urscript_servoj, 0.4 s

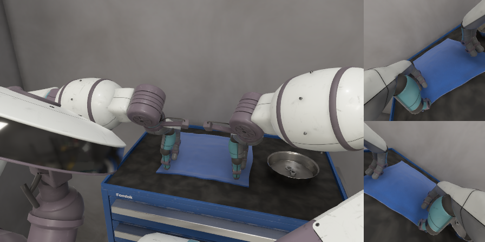R joints 17 130 26 133 81 -49 73, 626 -239 45, 1 0 -100, 100 2 1, 32, tips 21 32 153, 30 84 154, 6 85 154. L joints 133 31 -79 126 66 -100 91, 623 -30 41, 0 0 -100, -100 -1 0, 33, tips 21 -31 153, 30 -85 155, 6 -85 155. Torso joints 286. Camera -87 -256 518, 88 23 -42, 26 -97 1
servoj([0.2904, 2.2612, 0.4584, 2.3183, 1.4096, -0.8559, 1.2763]) # right
rq_move(185) # right
set_thumb([0.021, 0.032, 0.153]) # right
set_index([0.030, 0.084, 0.154]) # right
set_middle([0.006, 0.085, 0.154]) # right
servoj([2.3261, 0.5416, -1.3859, 2.1956, 1.1596, -1.7526, 1.5855]) # left
rq_move(184) # left
set_thumb([0.021, -0.031, 0.153]) # left
set_index([0.030, -0.085, 0.155]) # left
set_middle([0.006, -0.085, 0.155]) # left
set_torso([0.286])

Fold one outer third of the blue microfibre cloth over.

servoj([0.2818, 2.2604, 0.4558, 2.3200, 1.3952, -0.8518, 1.2860]) # right
set_thumb([0.022, 0.031, 0.153]) # right
servoj([2.3194, 0.5433, -1.3905, 2.1974, 1.1513, -1.7482, 1.5864]) # left
